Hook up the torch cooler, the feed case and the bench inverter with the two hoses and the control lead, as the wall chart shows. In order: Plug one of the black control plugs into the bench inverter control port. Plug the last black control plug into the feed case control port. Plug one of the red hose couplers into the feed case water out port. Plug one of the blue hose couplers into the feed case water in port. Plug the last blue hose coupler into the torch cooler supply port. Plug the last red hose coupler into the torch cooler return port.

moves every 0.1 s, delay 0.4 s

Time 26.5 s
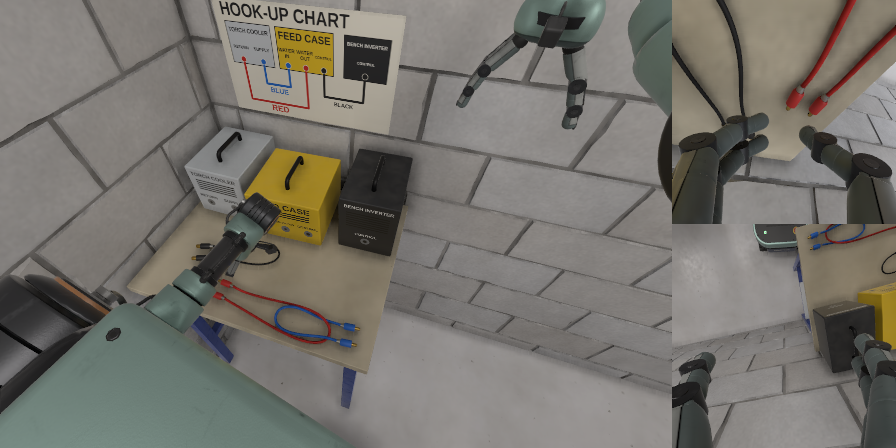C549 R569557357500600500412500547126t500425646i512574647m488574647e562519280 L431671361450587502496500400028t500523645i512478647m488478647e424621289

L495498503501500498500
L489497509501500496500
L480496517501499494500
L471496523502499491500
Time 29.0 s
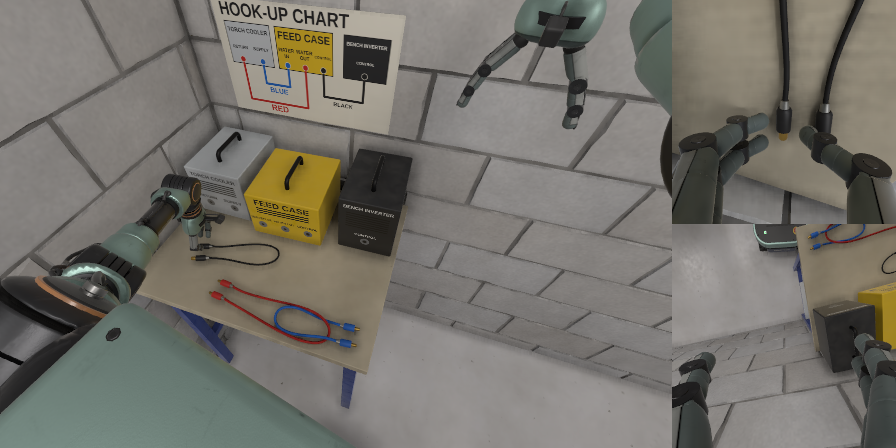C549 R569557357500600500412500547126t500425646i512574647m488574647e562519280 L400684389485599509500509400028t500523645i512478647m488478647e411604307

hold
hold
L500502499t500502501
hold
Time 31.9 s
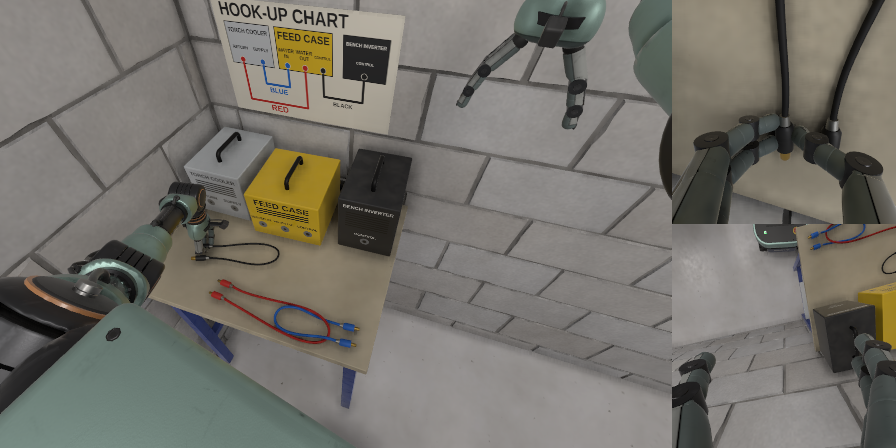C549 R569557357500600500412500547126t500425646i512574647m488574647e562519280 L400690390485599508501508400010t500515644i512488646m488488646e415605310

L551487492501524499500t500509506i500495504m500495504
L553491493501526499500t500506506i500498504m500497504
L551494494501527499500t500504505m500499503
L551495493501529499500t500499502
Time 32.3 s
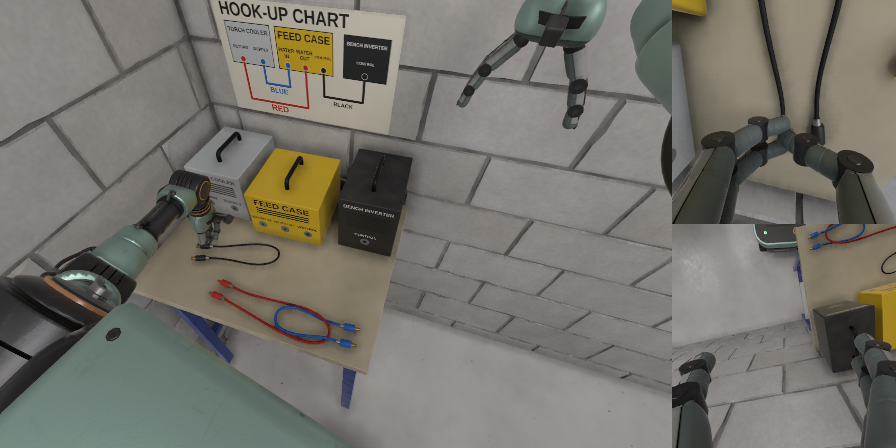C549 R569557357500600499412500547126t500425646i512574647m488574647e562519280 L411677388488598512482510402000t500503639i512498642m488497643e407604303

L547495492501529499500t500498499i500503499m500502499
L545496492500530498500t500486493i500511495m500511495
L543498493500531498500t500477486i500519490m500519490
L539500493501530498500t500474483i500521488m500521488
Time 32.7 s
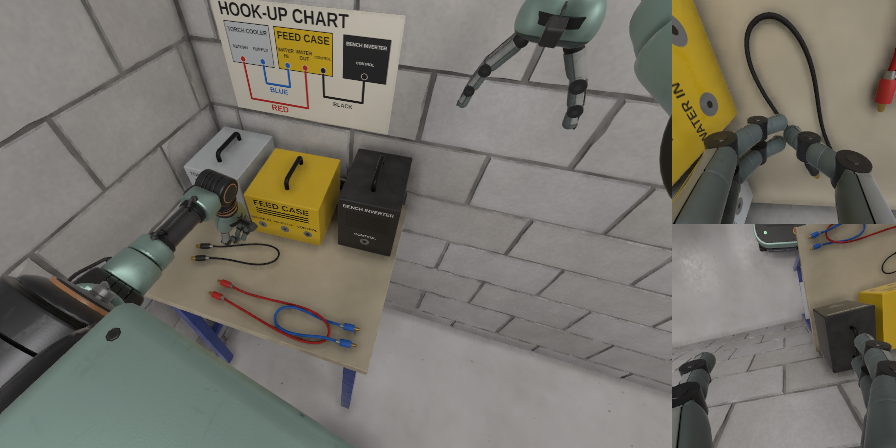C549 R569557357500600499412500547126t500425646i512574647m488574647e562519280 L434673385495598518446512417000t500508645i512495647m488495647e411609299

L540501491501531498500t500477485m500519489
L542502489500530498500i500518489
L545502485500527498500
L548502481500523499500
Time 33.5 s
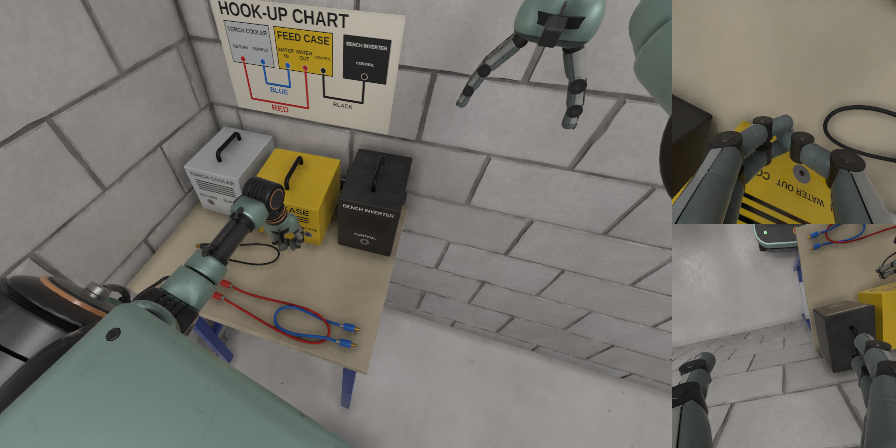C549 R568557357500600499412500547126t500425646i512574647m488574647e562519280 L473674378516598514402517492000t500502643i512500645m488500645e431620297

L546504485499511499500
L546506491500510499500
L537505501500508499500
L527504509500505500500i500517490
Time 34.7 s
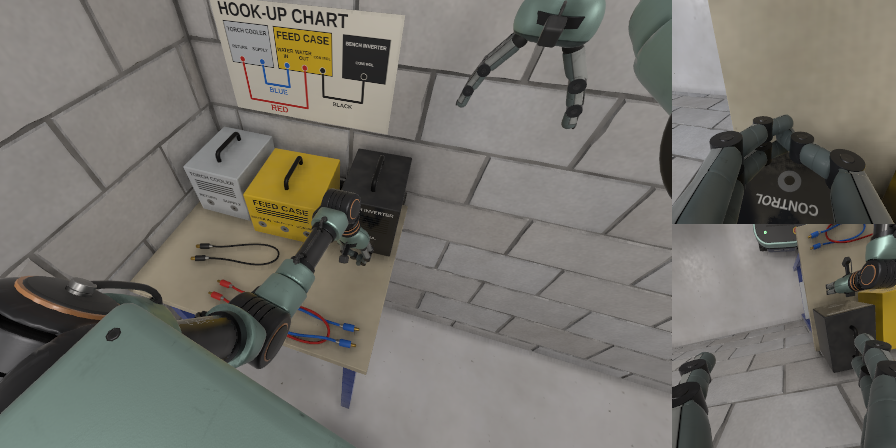C549 R568557357500600499412500547126t500425646i512574647m488574647e561519279 L518680370523597504409521535000t500501643i512500645m488500645e467622297

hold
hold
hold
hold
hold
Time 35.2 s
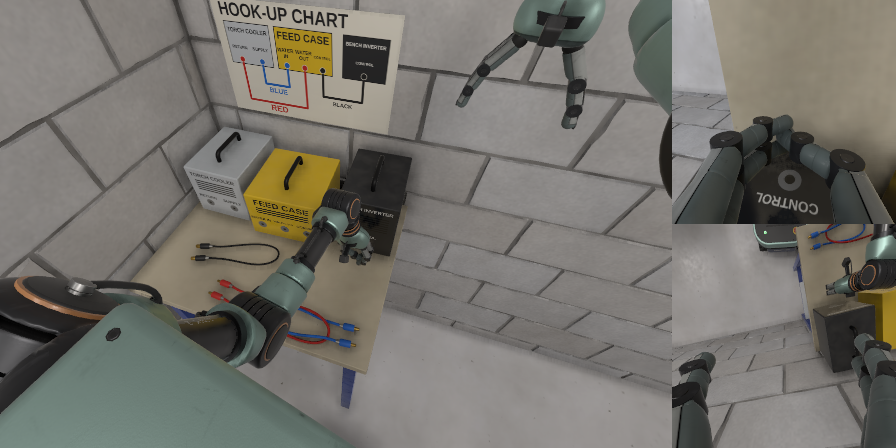C549 R568557357500600500412500547126t500425646i512574647m488574647e561519280 L518679370523597504409521535000t500501643i512500645m488500645e467622297

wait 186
L492497500500496500500
L482495501500491500500t500485490i500512493m500512493
L469493503501485501500t500501498i500496498m500497498
L459491505501480501500t500517502i500484501m500484501
L451489506500477501500t500520503i500483502m500483502
L446489507500474502500i500483503m500482503
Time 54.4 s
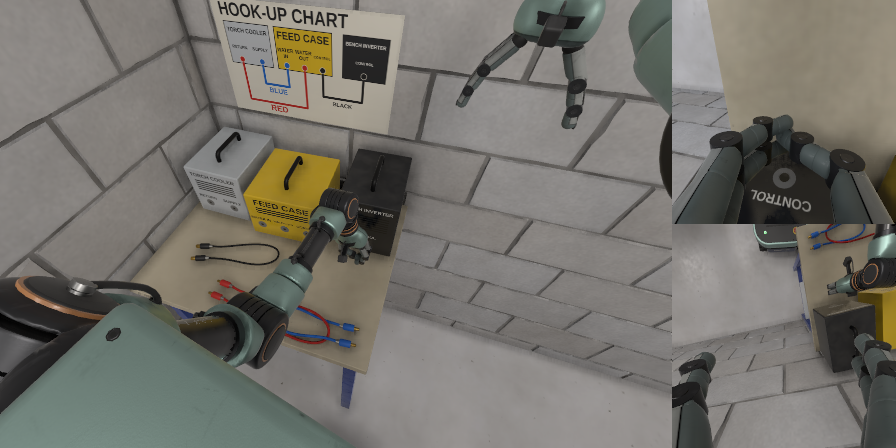C549 R568557357500600500412500547126t500425646i512574647m488574647e561519280 L517679371523597504408521533000t500501643i512500645m488500645e466622297

L444490507500473502500
L443490507500472502500
L442491507499471502500m500498500
L442493508499472502500t500501500
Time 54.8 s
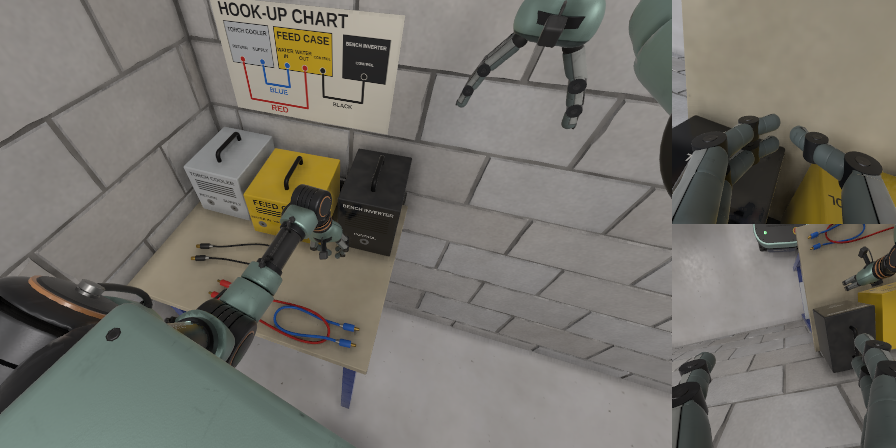C549 R568557357500600500412500547126t500425646i512574647m488574647e561519280 L497675374519597513402519501014t500517645i512486646m488486646e453624295

L443495508500472502500i500499500
L444497508500472501500
L442500509499471501500
L444501509499472501500
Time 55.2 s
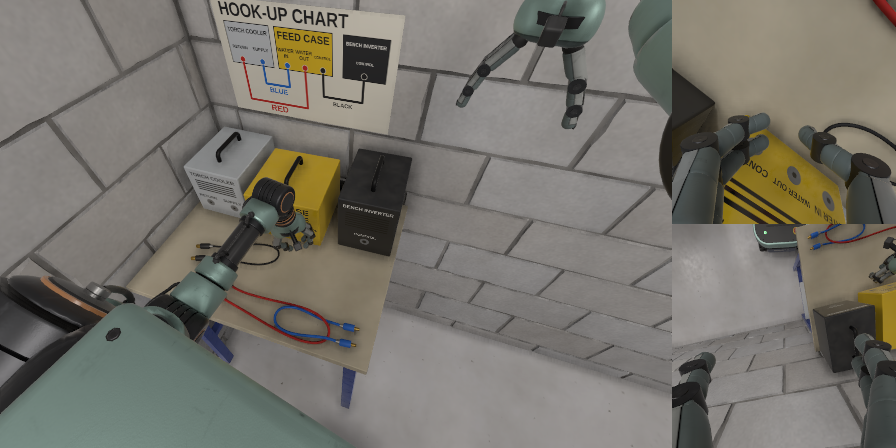C549 R568557357500600499412500547126t500425646i512574647m488574647e561519280 L474672377510598518408516464027t500522646i512479647m488478647e433622295

L444502508499472502500
L442503508498472502500
L443505508498472501500
L445506509499473501500
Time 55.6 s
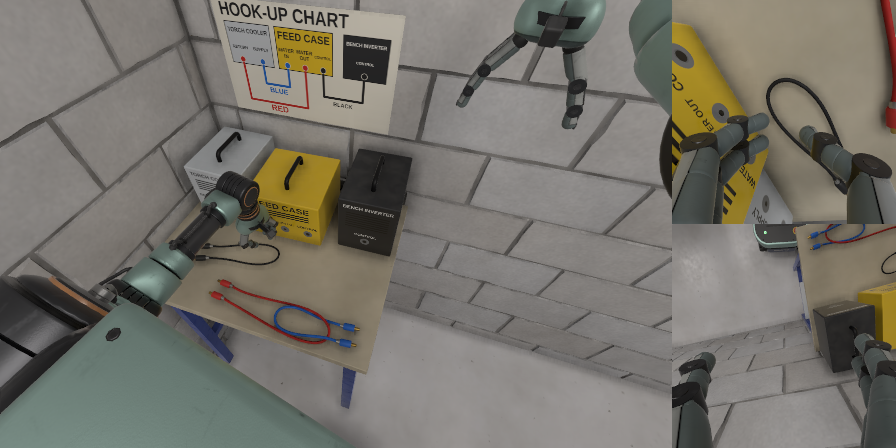C549 R568557357500600500412500547126t500425646i512574647m488574647e562519280 L445671382499598518436514425028t500523645i512478647m488478647e415613297

L451510508499476501500
L460514506499480501500
L474515504500487501500
L489513502500494501500
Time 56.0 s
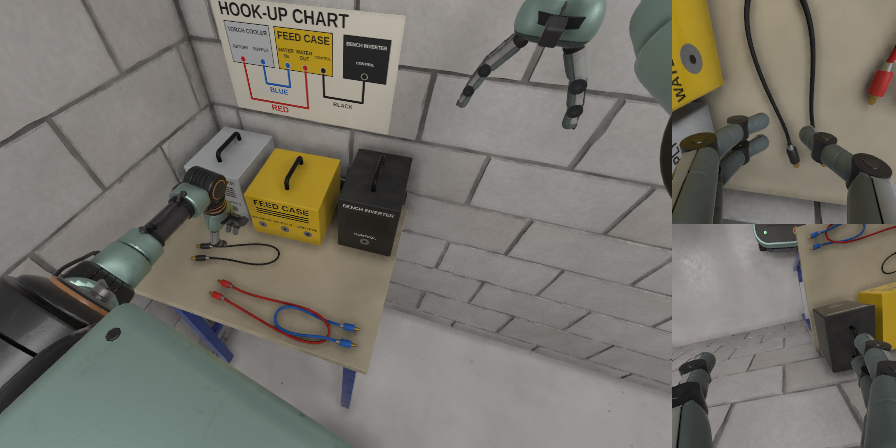C549 R569557357500600500412500547126t500425646i512574647m488574647e562519280 L422673386491599514468510406028t500523645i512478647m488478647e407605301

L497507499
hold
hold
L500498499
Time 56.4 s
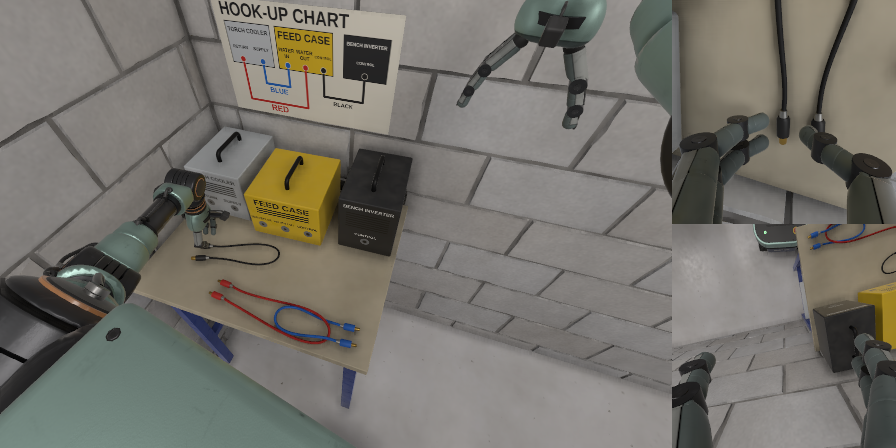C549 R569557357500600500412500547126t500425646i512574647m488574647e562519280 L404680389487599509498509400028t500523645i512478647m488478647e409603305

hold
L500499499
L497504499501499500500
L495509500501498501500
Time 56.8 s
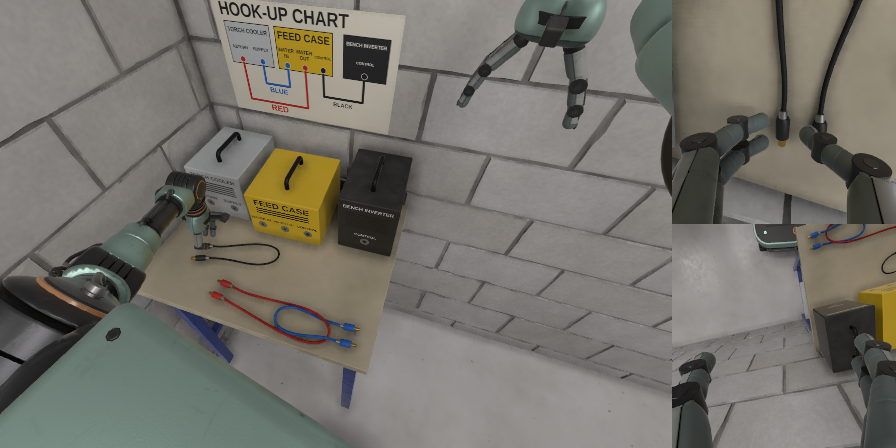C549 R569557357500600500412500547126t500425646i512574647m488574647e562519280 L403681389486599509499508400028t500523645i512478647m488478647e410604306

L494513501500498501500
L495515501
L496513500
L498510499
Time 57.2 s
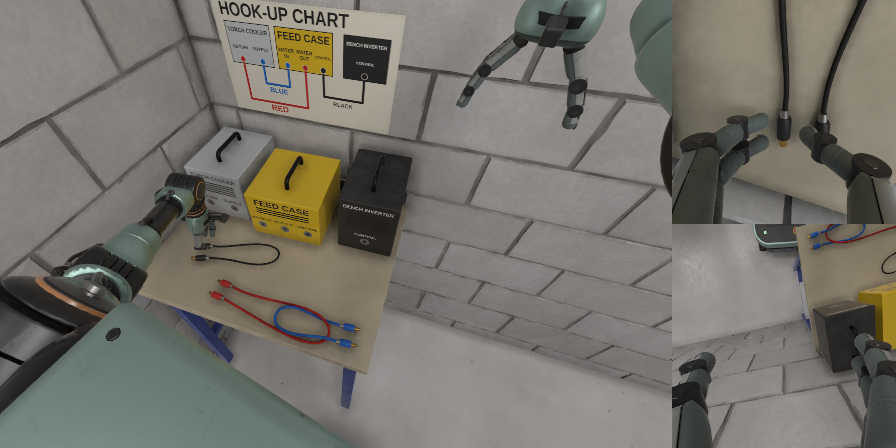C549 R569557357500600499412500547126t500425646i512574647m488574647e562519280 L403683390486599509500509400028t500523645i512478647m488478647e410604307

L499505499
L500502498
hold
hold
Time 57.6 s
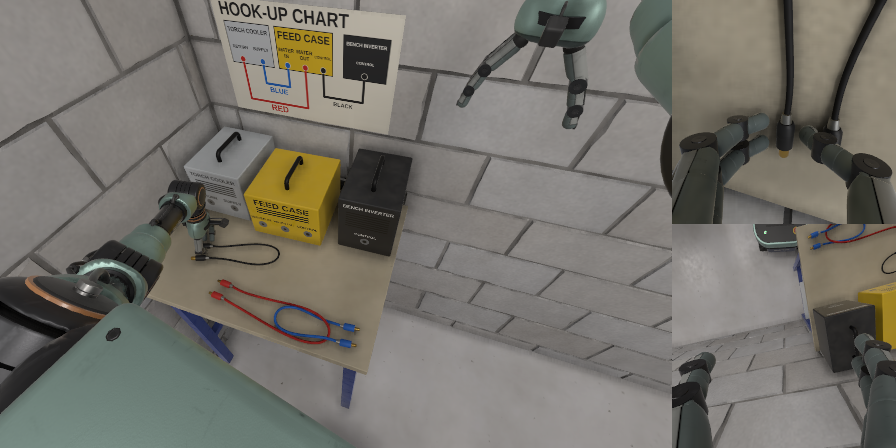C549 R569557357500600500412500547126t500425646i512574647m488574647e562519280 L400689390486599508501509400028t500523645i512478647m488478647e416604310

Lt500497501i500505500m500505500
Li500506500
Lt500496501i500506500m500505500
Lt500495500i500506500m500506500
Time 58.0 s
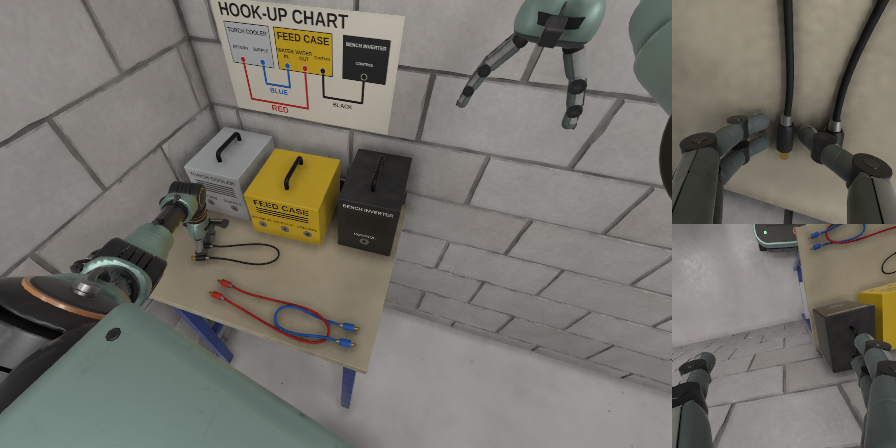C549 R568557357500600500412500547126t500425646i512574647m488574647e561519280 L400690391485599508501509400027t500522645i512478647m488478647e417604312

Lt500495500i500506500m500505500
Lt500495500i500506500m500506500
Lt500499500i500502499m500501499
Lt500489496i500509496m500508497
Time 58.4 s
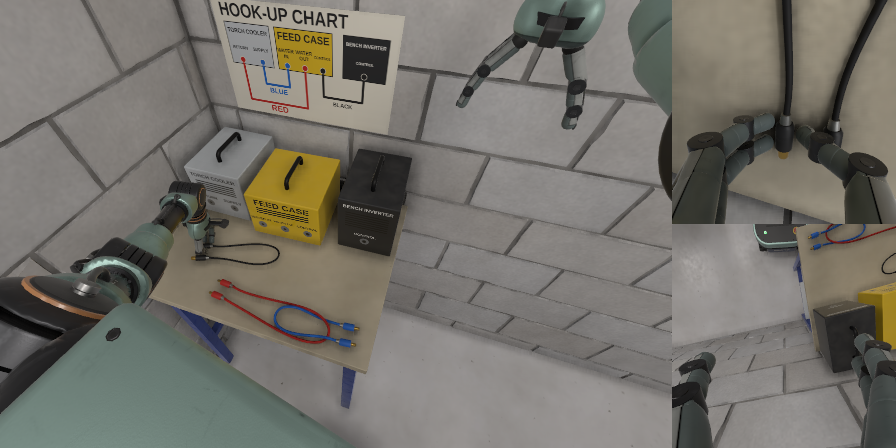C549 R568557357500600500412500547126t500425646i512574647m488574647e561519280 L400690391485599508501508400019t500520646i512484647m488483647e417604312

Lt500479490i500517492m500516493
Lt500471484i500522489m500522489
Lt500473485
Li500522489
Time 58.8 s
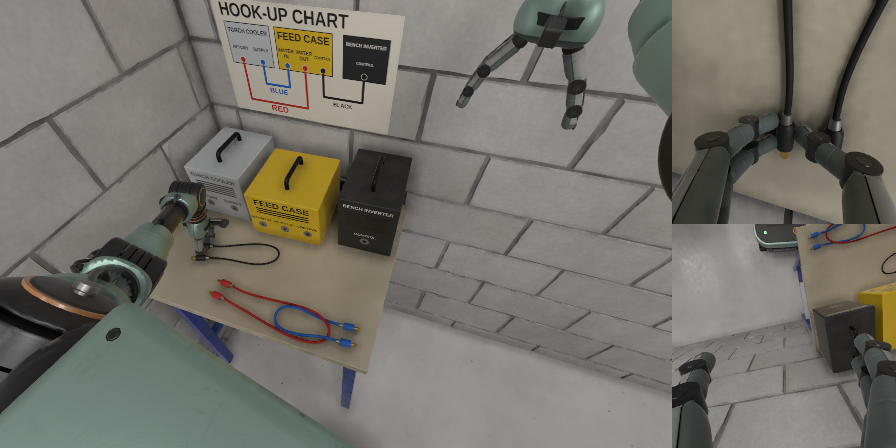C549 R568557357500600500412500547126t500425646i512574647m488574647e561519280 L400690391485599508501508400014t500518646i512487648m488487647e417604312

hold
Lt500474486
hold
hold
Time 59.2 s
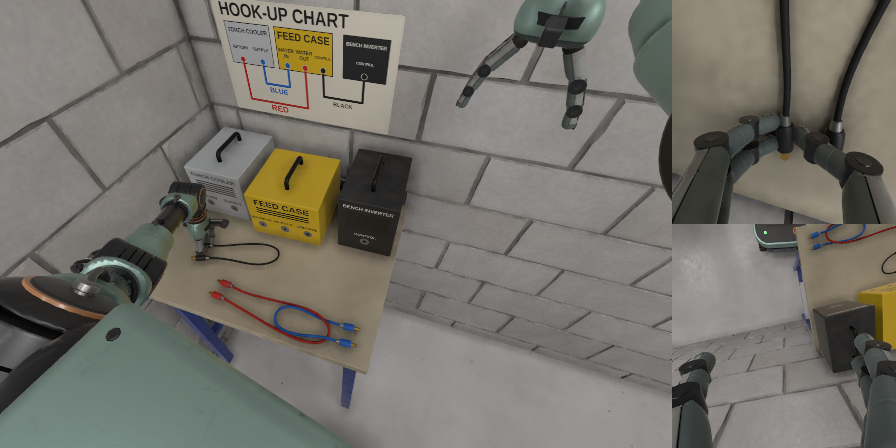C549 R568557357500600500412500547126t500425646i512574647m488574647e562519280 L400690391485599508501509400010t500515644i512488646m488488646e417604312

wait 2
L502491497
L503481496500502500500
L506477496500504500500t500479490i500518492m500517492
L509480495500505500500t500482492i500516493m500515494
L507487496500504500500
hold
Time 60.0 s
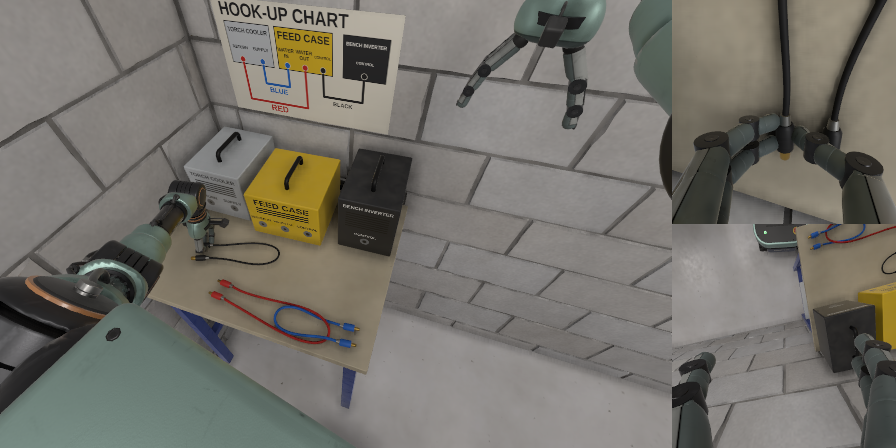C549 R569557357500600499412500547126t500425646i512574647m488574647e562519280 L400688390485599509501509400010t500515644i512488646m488488646e416604310

L501498499
hold
hold
hold
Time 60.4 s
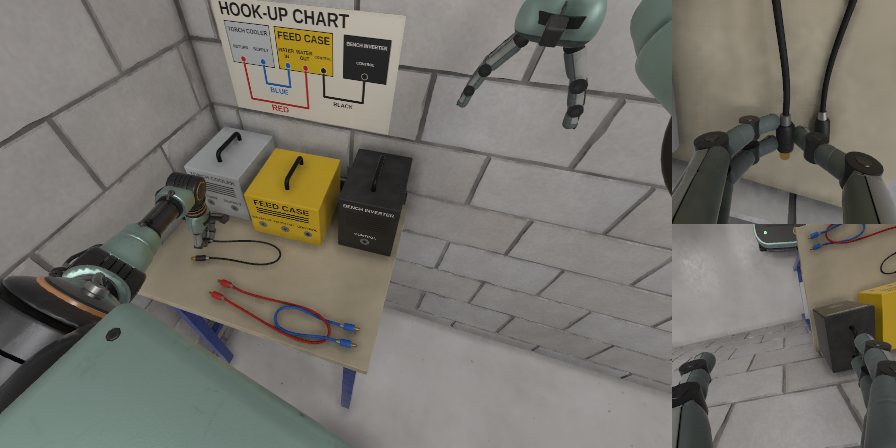C549 R569557357500600500412500547126t500425646i512574647m488574647e562519280 L403682390486599510495509401010t500515644i512488646m488488646e410604306

L507492497500504500500
L516487496500509500500
L529485495500516500500
L540486495499521500500
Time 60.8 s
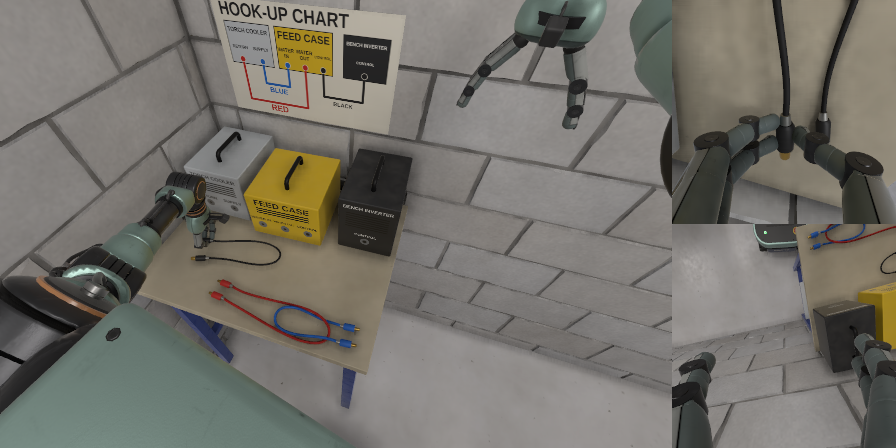C549 R569557357500600499412500547126t500425646i512574647m488574647e562519279 L403682389486599509495509401010t500515644i512488646m488488646e410604306

L548489494499525500500
L552492494499528500500
L553494494499530500500
L551495495499530500500
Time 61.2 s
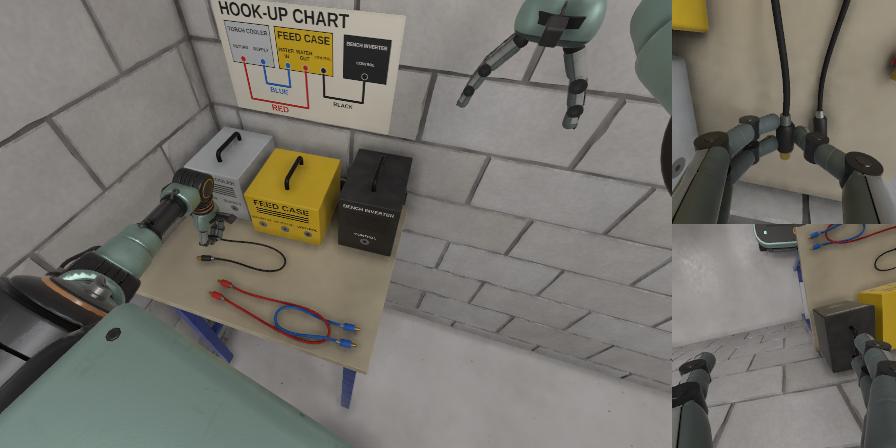C549 R569557357500600499412500547126t500425646i512574647m488574647e562519280 L410678389487599511481509402010t500515644i512488646m488488646e409604304

L548496495499530500500
L546497495499530500500
L543498495499531501500
L542499495499532501500m500515493
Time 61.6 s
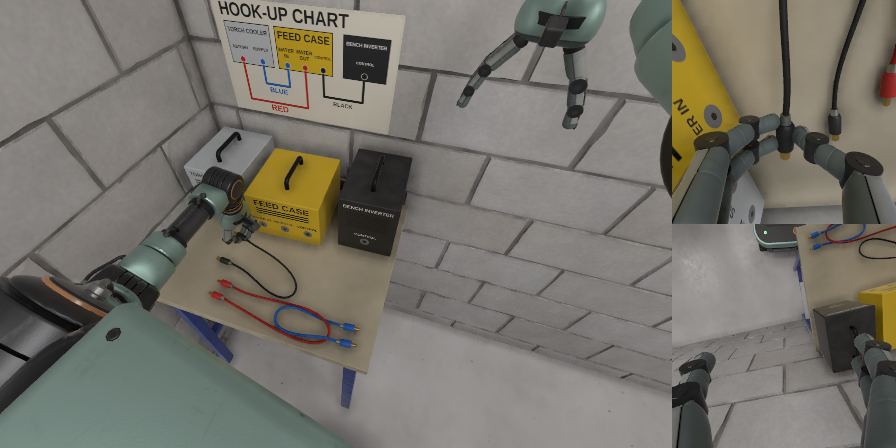C549 R569557357500600499412500547126t500425646i512574647m488574647e562519280 L435674387493599514438507422010t500515644i512488646m488488646e414610302

L543499493499531501500
L547500490499530501500
L548501488499526501500
L550502486500522501500
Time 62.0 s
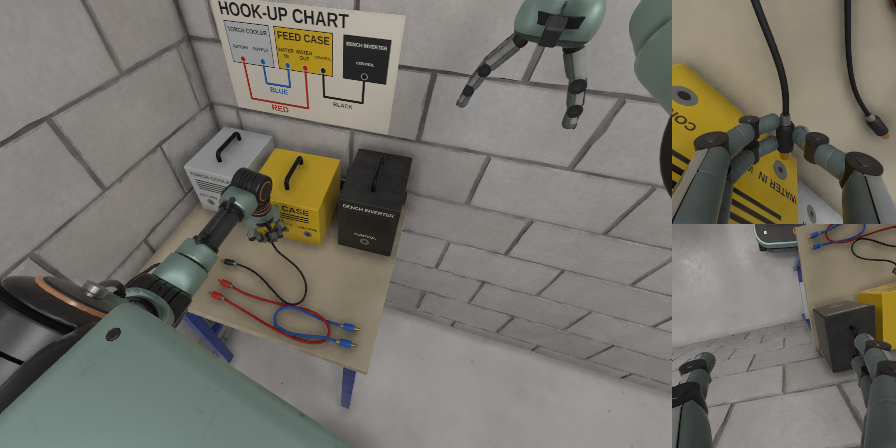C549 R568557357500600499412500547126t500425646i512574647m488574647e562519280 L455674385499599514409505458010t500515644i512488646m488488646e426616302

L551502482500518501500
L551501480500514501500
L550501481500511501500
L549502482500510501500
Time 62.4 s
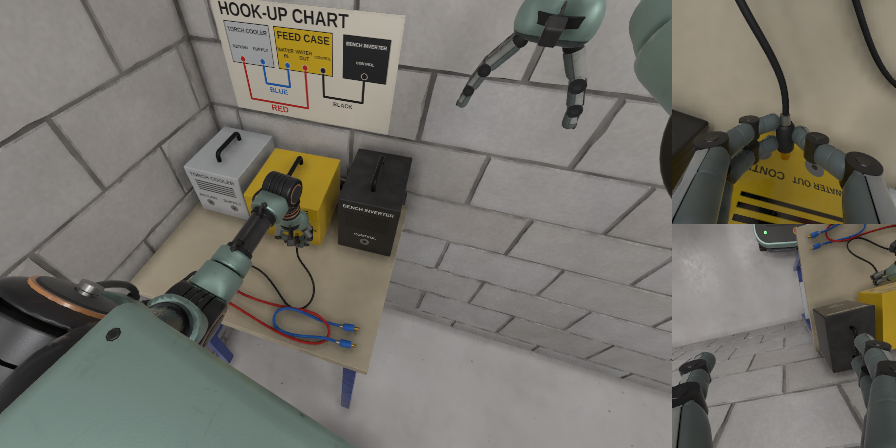C549 R568557357500600499412500547126t500425646i512574647m488574647e561519280 L476675381503599512400503500010t500515644i512488646m488488646e440620301

L549502487500508501500
L546503494500507501500
L537504504500506501500
L527504511
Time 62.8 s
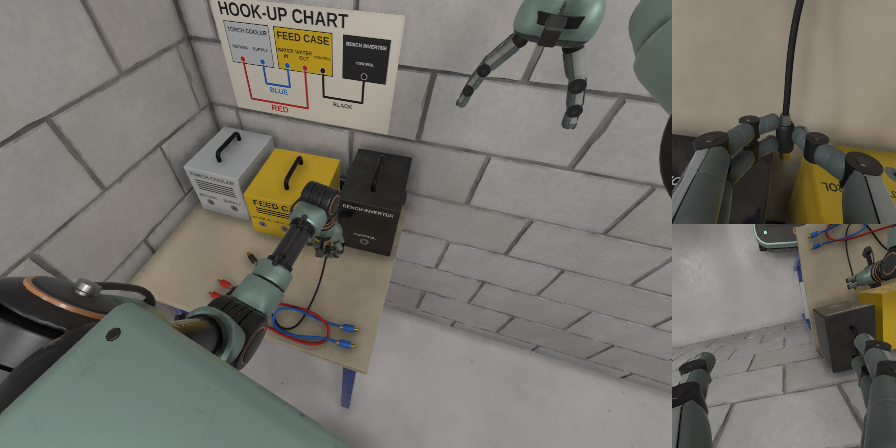C549 R568557357500600499412500547126t500425646i512574647m488574647e561519280 L498676374504599511402502521010t500515644i512488646m488488646e458624296

L516503513500501500500t500479490i500518492m500517492
L508502511t500476488i500520491m500519491
L503500506t500477489i500519491
Lt500482492i500515493m500515493
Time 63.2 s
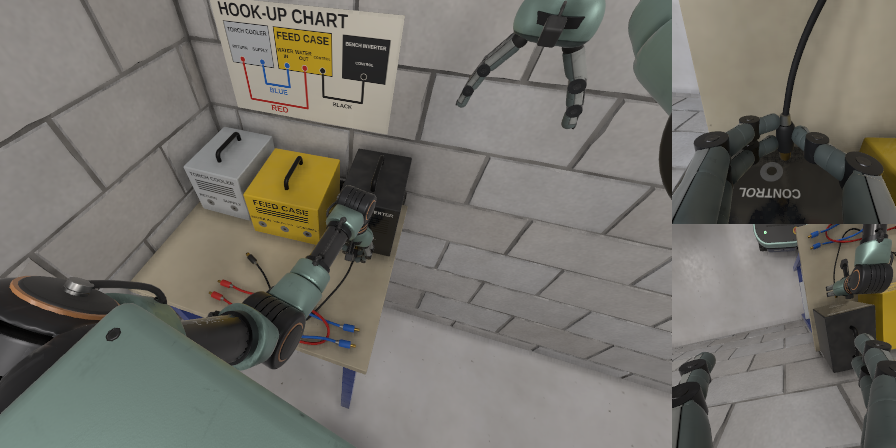C549 R568557357500600500412500547126t500425646i512574647m488574647e561519280 L516678373503599511405500530010t500515644i512488646m488488646e473620296

hold
hold
hold
L501499502499501500500
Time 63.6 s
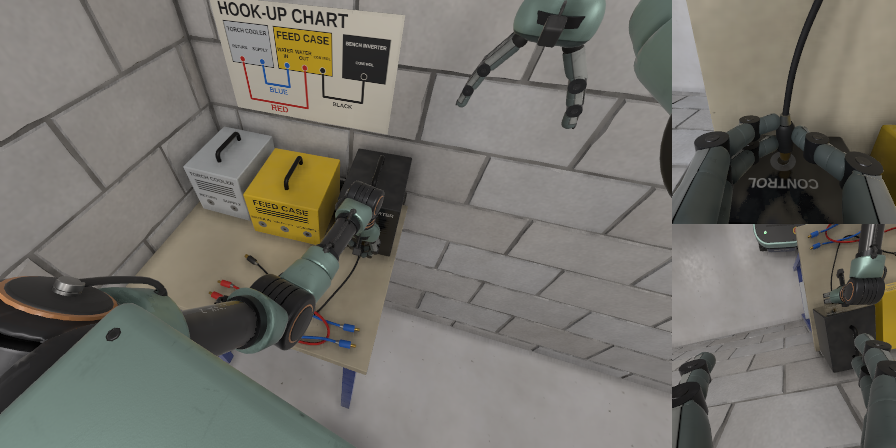C549 R568557357500600499412500547126t500425646i512574647m488574647e561518279 L520679377503599510405500531010t500515644i512489646m488488646e478616302

L503498504498502501500
L503498506
L503498506
L502498508
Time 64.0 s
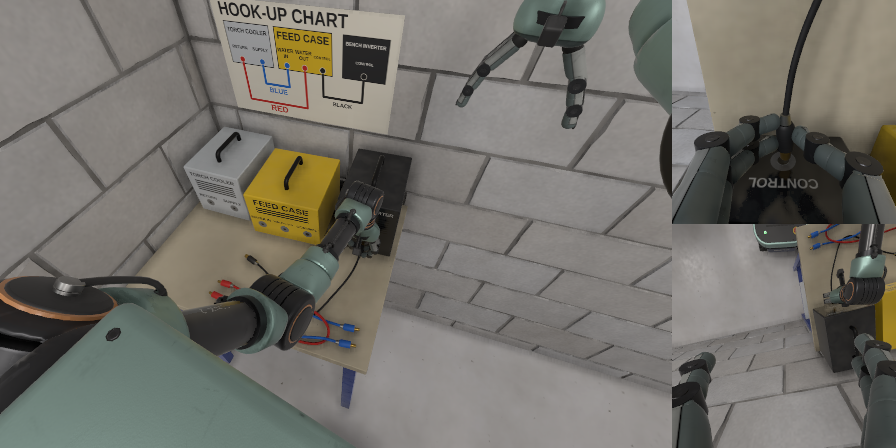C549 R568557357500600500412500547126t500425646i512574647m488574647e561519280 L520679378504599510405500531010t500515645i512489646m488488646e478616302

L503498510t500479490i500518492m500517492
L504497513t500476488i500520491m500519491
L504497514t500473486i500522489m500521490
L503497513
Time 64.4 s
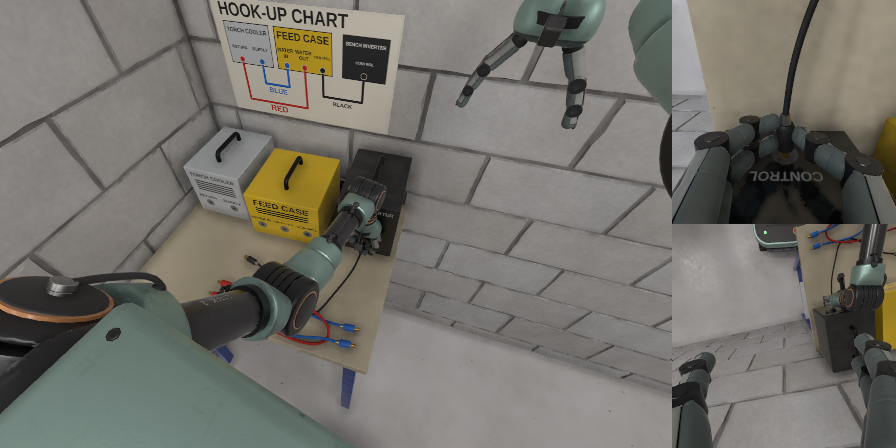C549 R568557357500600500412500547126t500425646i512574647m488574647e561519280 L521680380503600508405500533010t500515645i512489646m488488646e479612306

Lt500474486
L501496505
L500497501
L499497497
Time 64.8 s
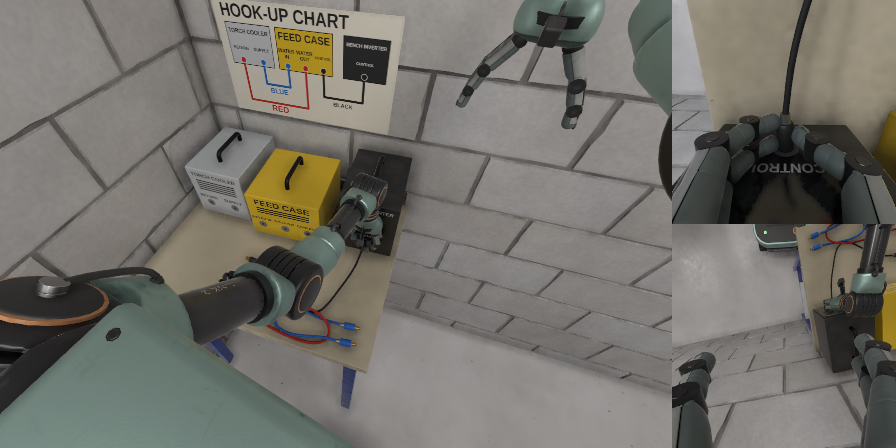C549 R568556357500600500412500547126t500425646i512574647m488574647e562519281 L522680384502600507405500533010t500515644i512489646m488488646e482608312

L498497495
L498497495
Lt500476488i500519491m500519491
Lt500474486i500522489m500521490
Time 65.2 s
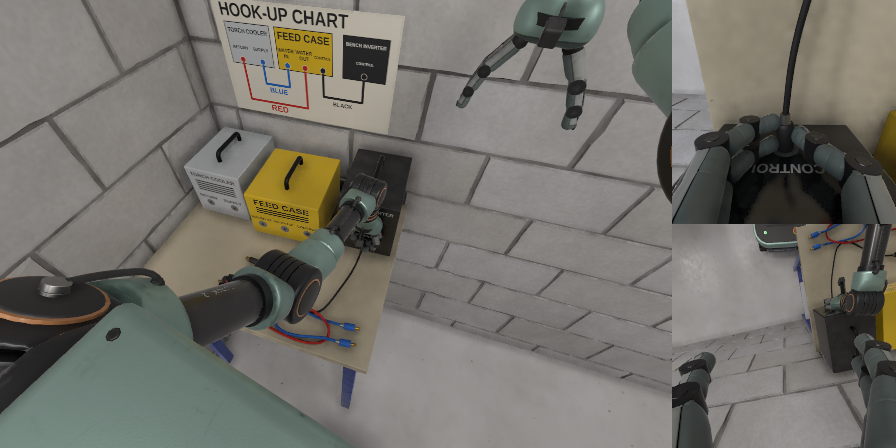C549 R569557357500600499412500547126t500425646i512574647m488574647e561519280 L522680383503600508405500533009t500515644i512489646m488488646e481609310

hold
Lt500480490i500517492m500516493
Lt500493497i500506498m500506498
Lt500501500i500499500m500499500
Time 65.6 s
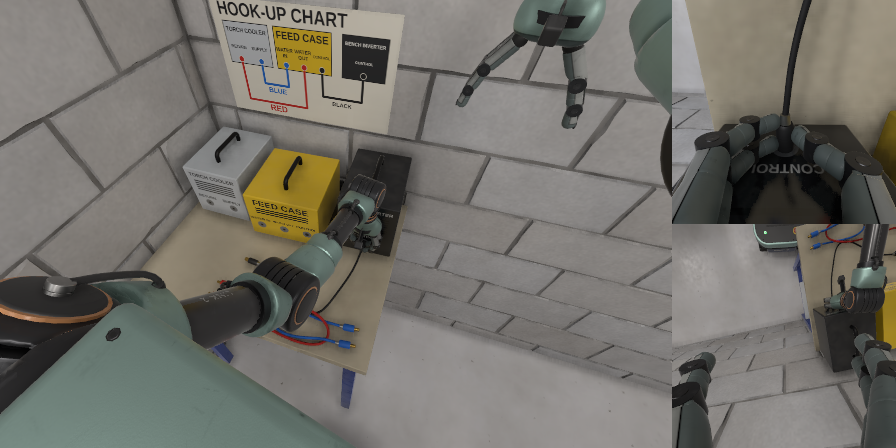C549 R568557356500600499412500547126t500425646i512574647m488574647e561518279 L521679382503600509405500533009t500515644i512489646m488488646e479611307

Lt500502500i500498500m500498500
L499498496t500503500i500497500m500497500
Lt500504500i500496500m500496500
Lt500506501i500492500m500493500
Lt500504501i500493500
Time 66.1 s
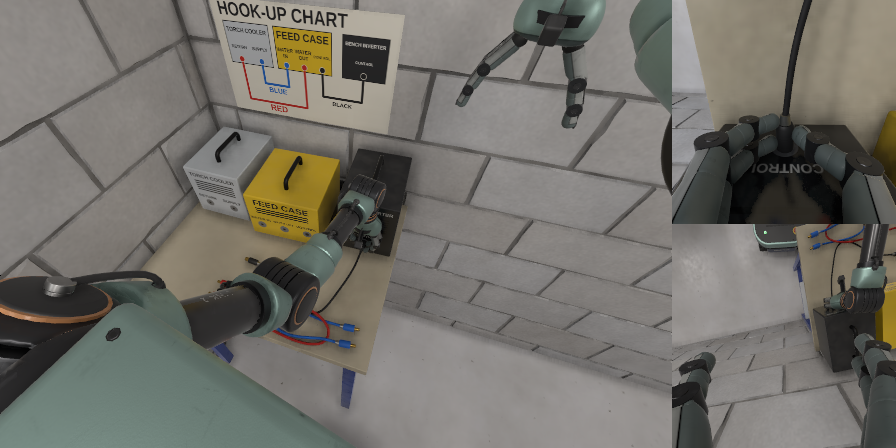C549 R568557356500600499412500547126t500425646i512574647m488574647e561518279 L521679382503600509405500533012t500517645i512487647m488487647e479611307

hold
Lm500498500
hold
hold
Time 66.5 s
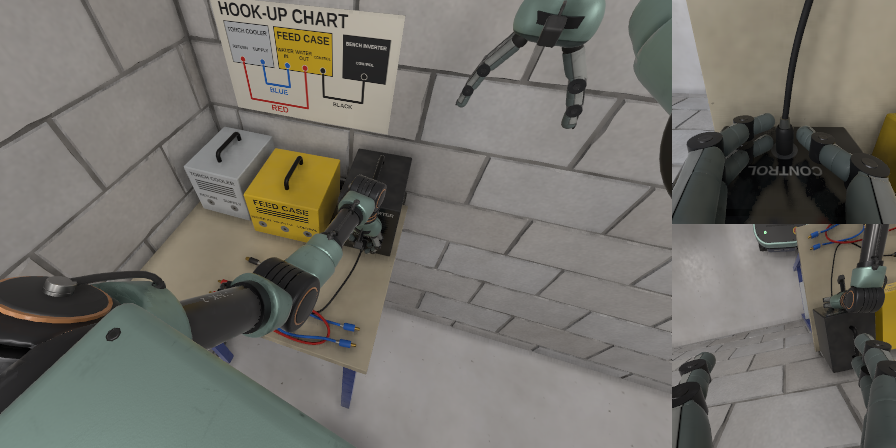C549 R568557357500600500412500547126t500425646i512574647m488574647e561519280 L521679381503600509405500532023t500522645i512482647m488481647e480611307

L500498498
L499491497
L496482496500499500500
L488474493500494500500
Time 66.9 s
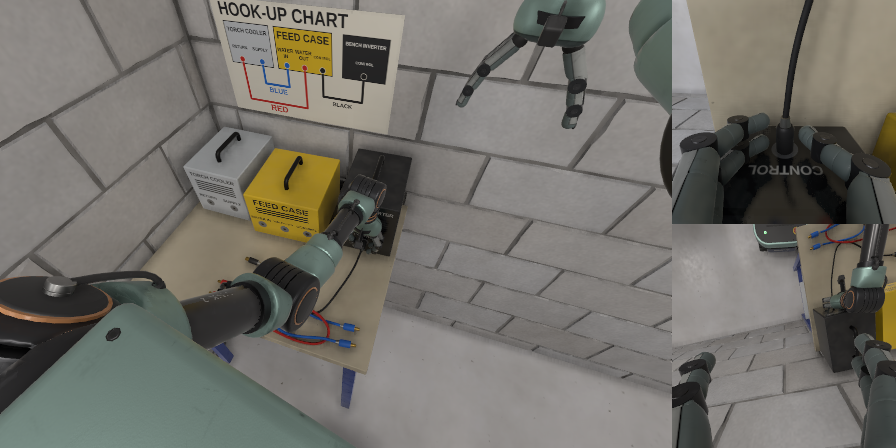C549 R568557357500600500412500547126t500425646i512574647m488574647e561519280 L521679381503600509405500532027t500523646i512479647m488478647e480611307

L476472491500488499500
L461479492500479499500
L449488492501472499500
L444495493501469498500
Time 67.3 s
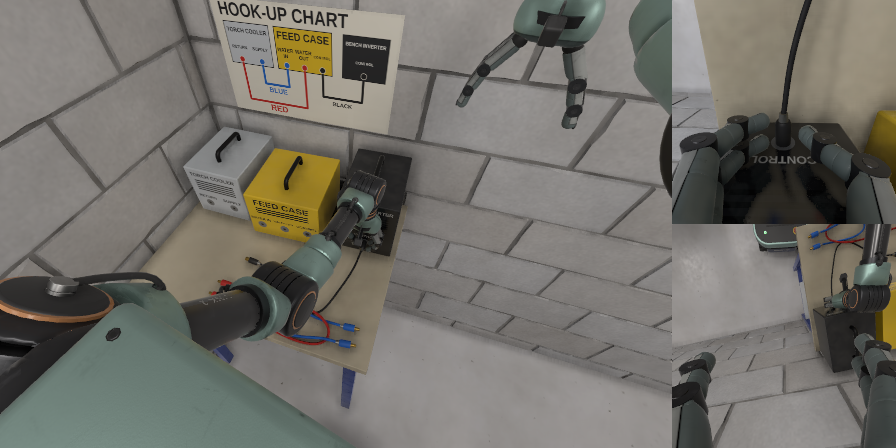C549 R568557357500600499412500547126t500425646i512574647m488574647e561519279 L520674380503600509405500531027t500523646i512478647m488478647e479612306

L443498494501468498500
L442499494501467499500
L444500493501468499500
L443502493502468499500
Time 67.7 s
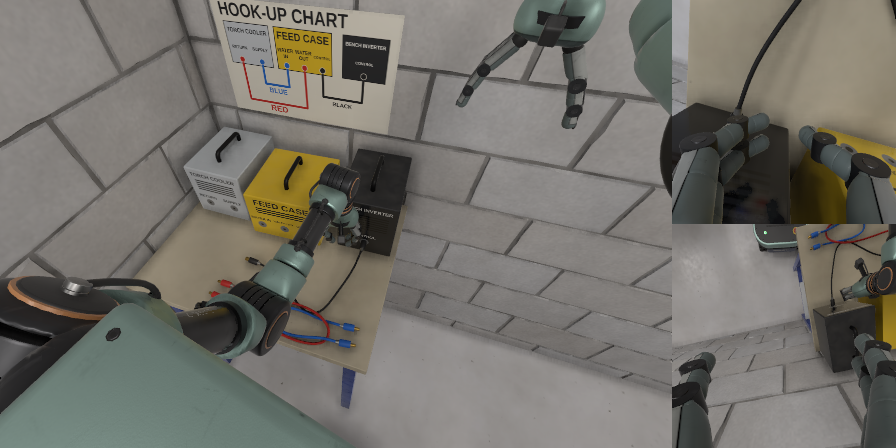C549 R568557357500600500412500547126t500425646i512574647m488574647e561519280 L504667378502599511400501502027t500523646i512478647m488478647e467620301

L445506494502469499500
L445510494502469499500
L445514495502469500500
L455518496501474500500
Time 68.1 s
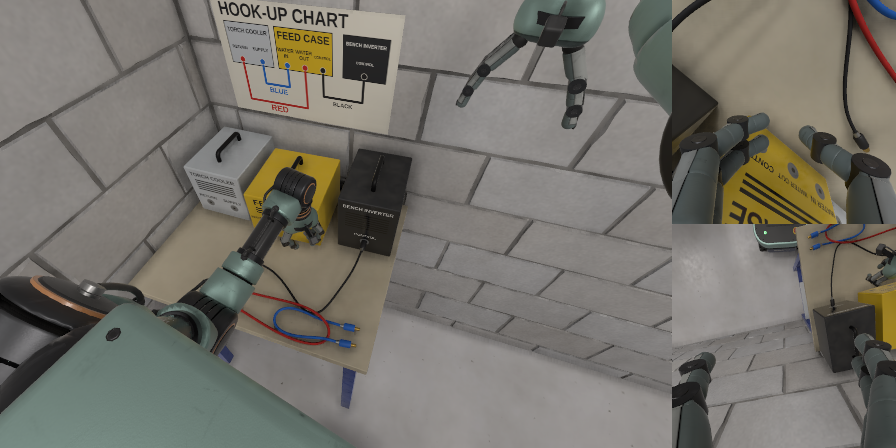C549 R568557357500600499412500547126t500425646i512574647m488574647e561519280 L476667375498599513414505449027t500523646i512478647m488478647e445623297

L465521497501479500500
L479519498501487500500
L491515499501494500500
L497508498
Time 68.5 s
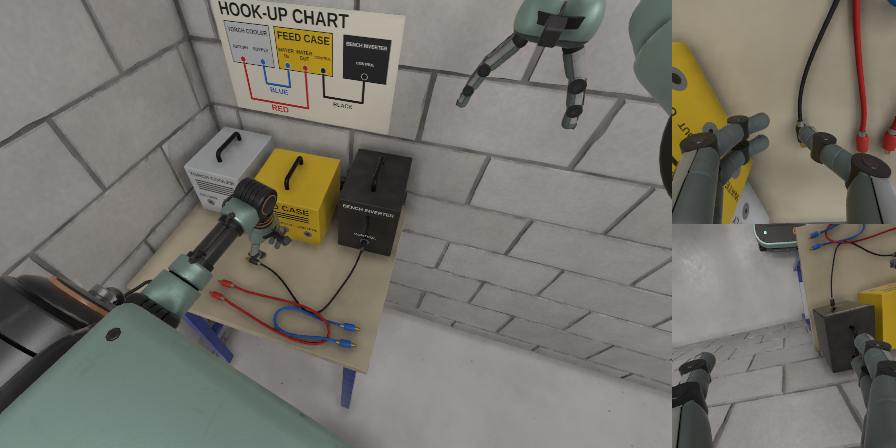C549 R568557357500600500412500547126t500425646i512574647m488574647e562519280 L454671373493599514442507419027t500523646i512478647m488478647e422619294

hold
hold
hold
L498504502
